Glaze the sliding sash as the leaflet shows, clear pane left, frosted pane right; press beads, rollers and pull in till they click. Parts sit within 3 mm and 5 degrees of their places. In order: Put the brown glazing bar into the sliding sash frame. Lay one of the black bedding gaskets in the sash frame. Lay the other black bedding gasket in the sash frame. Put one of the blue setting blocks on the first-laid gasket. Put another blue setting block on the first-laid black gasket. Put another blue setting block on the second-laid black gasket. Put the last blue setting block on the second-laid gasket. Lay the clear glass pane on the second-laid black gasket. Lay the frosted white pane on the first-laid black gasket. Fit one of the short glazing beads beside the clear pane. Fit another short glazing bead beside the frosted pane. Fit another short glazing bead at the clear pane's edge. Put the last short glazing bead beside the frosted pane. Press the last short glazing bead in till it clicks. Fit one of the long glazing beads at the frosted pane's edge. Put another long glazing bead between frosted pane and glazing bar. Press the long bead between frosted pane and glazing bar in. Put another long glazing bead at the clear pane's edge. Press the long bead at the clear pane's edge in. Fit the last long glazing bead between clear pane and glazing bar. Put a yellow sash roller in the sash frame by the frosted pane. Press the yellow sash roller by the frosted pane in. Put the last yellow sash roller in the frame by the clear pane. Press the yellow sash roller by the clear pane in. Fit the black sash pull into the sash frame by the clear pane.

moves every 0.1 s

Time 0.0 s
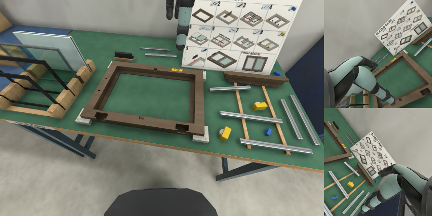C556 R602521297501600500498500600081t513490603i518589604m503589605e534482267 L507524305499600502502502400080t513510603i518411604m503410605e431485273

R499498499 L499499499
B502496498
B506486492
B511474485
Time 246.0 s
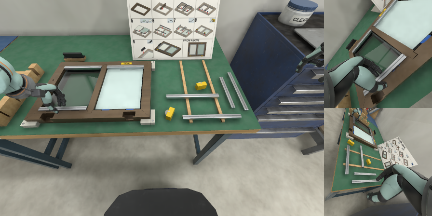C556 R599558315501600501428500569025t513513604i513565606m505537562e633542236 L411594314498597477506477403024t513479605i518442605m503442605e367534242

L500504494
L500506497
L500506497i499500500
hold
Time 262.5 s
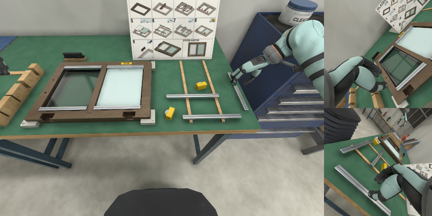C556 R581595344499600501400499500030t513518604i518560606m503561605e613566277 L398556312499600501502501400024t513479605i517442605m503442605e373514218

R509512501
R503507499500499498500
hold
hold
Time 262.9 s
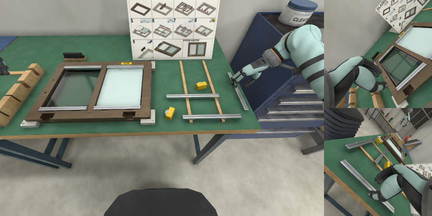C556 R583599344500600501400500497030t513518604i518560606m503561605e613567277 L398556312499600501502501400024t513479605i517442605m503442605e373514218

hold
hold
R499499499
R498499499
hold
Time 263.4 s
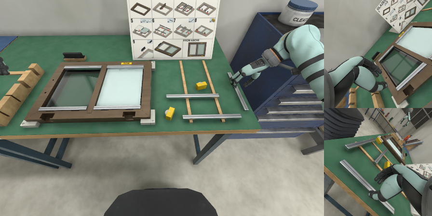C556 R583599344501600501400501497030t513518604i518560606m503561605e612567277 L398556312499600501502501400024t513479605i517442605m503442605e373514218

hold
R500498499
hold
R500502499
R500507500
R500511501499500500500
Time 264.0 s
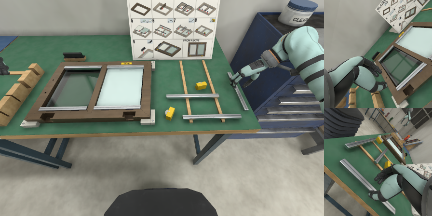C556 R583600344500600501400501497030t513518604i518560606m503561605e612568277 L398556312499600501502501400024t513479605i517442605m503442605e373514218

R501512501
R501508500t500505500i500494500m500495500
R501502499501500501500t500511500i500488500m500490500
R501499498502500501500t500511500m500489500
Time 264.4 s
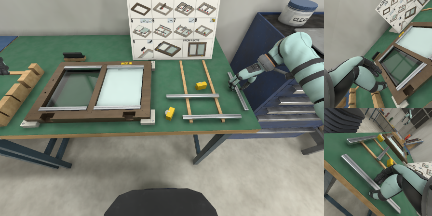C556 R583604345500600501400500497021t513522604i518556606m503557605e611570277 L398556312499600501502501400024t513479605i517442605m503442605e373514218

Rt500504500m500495500
Rt500498500i500498499m500495500
Rt501505498i500494498m500499499
R499493499t501512496i500492497m500498499
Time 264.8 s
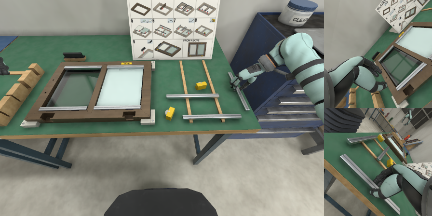C556 R583604345500600502400500497014t513524605i518550605m503550605e611570277 L398556312499600501502501400024t513479605i517442605m503442605e373514218

R498483497t502517494i499490496m500498498
R491472497500500499500t501516495
R479463498m500496498
R466465500500500498500t502514496
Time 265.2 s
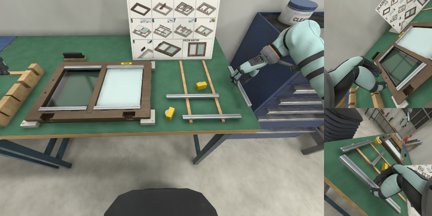C556 R578594344501600502400501497011t512527604i517550605m503551605e612565278 L398556312499600501502501400024t513479605i517442605m503442605e372514218

R456475501500500497500
R451485501500500497500
R451492501500500498500
R451496499500500498500
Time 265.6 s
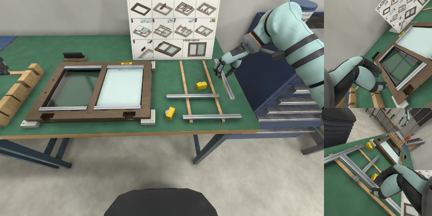C556 R558586345506600502400506497011t512527604i517550605m503551605e605562285 L398556312499600501502501400024t513479605i517442605m503442605e373514218

R451498498501500498500
R451499498501500497500
R450499500500500497500
R449499501500500498500e464503519
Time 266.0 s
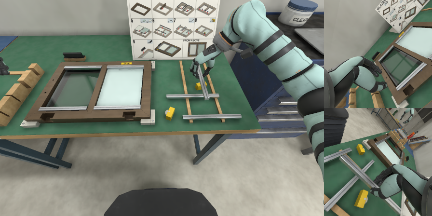C556 R536587346511599502401511497011t512527604i517550605m503551605e594562293 L398556312499600501502501400024t513479605i517442605m503442605e373514218

R449499501501500498500
R450499500501500497500
R451499499501500497500
R451499498501500498500
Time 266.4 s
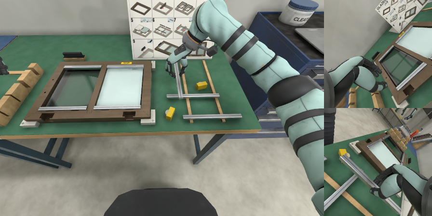C556 R513587346516599502401516497011t512527604i517550605m503551605e577561300 L398556312499600501502501400024t513479605i517442605m503442605e373514218

R451499498501500498500
R451500498501500497500
R452502497501500498500
R457504498501500498500
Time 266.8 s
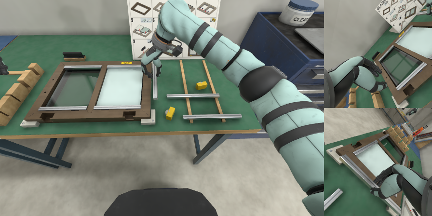C556 R491588346520598502402520497011t513527604i517550605m503551605e558557303 L398556312499600501502501400024t513479605i517442605m503442605e373514218

R464507500
R474509501501500499500
R486511500
R495508500
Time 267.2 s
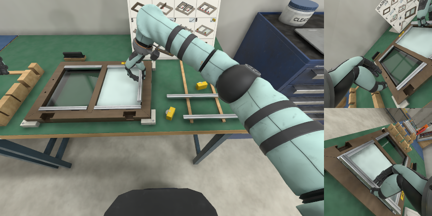C556 R478592346523597502403523497011t513527604i517550605m503551605e545556302 L398556312499600501502501400024t513479605i517442605m503442605e373514218

R500503500
R501499499
hold
hold
hold
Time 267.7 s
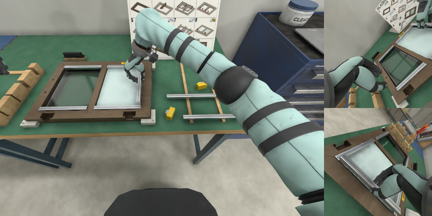C556 R478593347522597503403523497011t513527604i517550605m503551605e544557302 L398556312499600501502501400024t513479605i517442605m503442605e373514218

hold
R503498499
hold
R502498498
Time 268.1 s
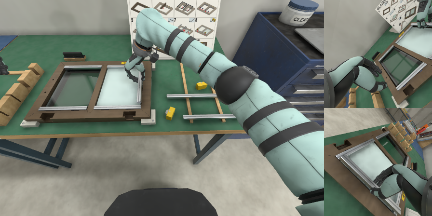C556 R478593347522597503403522497011t513527604i517550605m503551605e544557302 L398556312499600501502501400024t513479605i517442605m503442605e373514218

hold
Rt501514496i500490497
R501499499
R499502500500501499500
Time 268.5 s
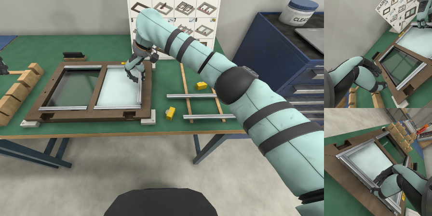C556 R478593347523597503403523498011t512527604i517550606m503551605e544557302 L398556312499600501502501400024t513479605i517442605m503442605e373514218

R498504500
R498504499501501499500
R499504499
R500502497500500500500
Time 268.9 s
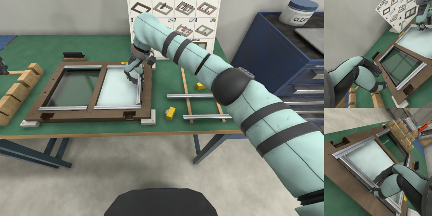C556 R477596347524597503403524499011t512527604i517550606m503551605e543558301 L398556312499600501502501400024t513479605i517442605m503442605e373514218

R501500496
R502501497499500500500
R502503498498500500500t501511497i500492498m501497499
R502502498t500504499i500497499m500499500
